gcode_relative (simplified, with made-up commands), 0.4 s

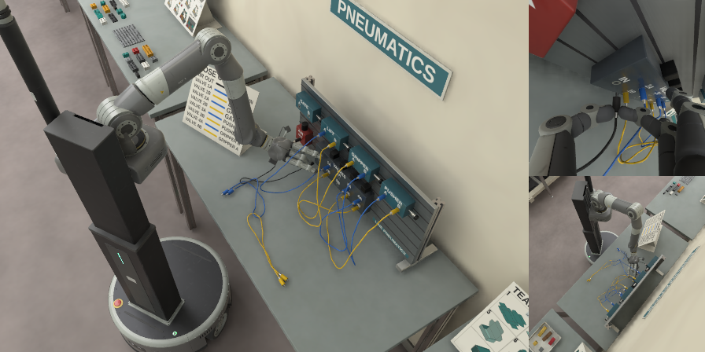R 457 -519 106, 21 -87 -45, -42 -50 76, 5, tips 0 -16 159, 30 90 178, 0 13 162, -30 90 178. Base. Camera -719 -960 1515, 57 31 -76, 46 -89 -2

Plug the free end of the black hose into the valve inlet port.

G91 G1 X15.3 Y-8.6 Z1.2 A0.3 B1.1 C0.5 S0.0
M100 (index) 0.0 1.5 0.1
M100 (ring) 0.0 2.2 0.1
